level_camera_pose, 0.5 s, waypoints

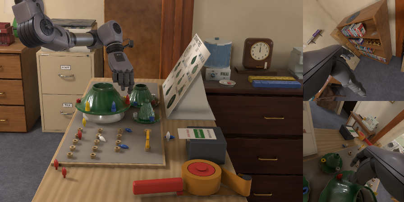R -84 449 1346, 0 100 0, 46 0 -89, 13, tips 15 27 124, 22 66 126, 5 43 74, -11 40 66, -27 38 59. L -759 -29 1961, 0 100 0, -50 0 -87, 96, tips 15 12 123, 26 -105 124, 5 -106 125, -16 -106 122, -40 -102 103. Base. Camera 1439, 1 34 94, 100 -3 0
R479612586500600500546500411013t500500500i500500500m500500500r500500500l500500500 L310493740500600500450500413096t500500500i500500500m500500500r500500500l500500500 B500500500

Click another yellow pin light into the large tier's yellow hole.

R455610565500600500574500432013
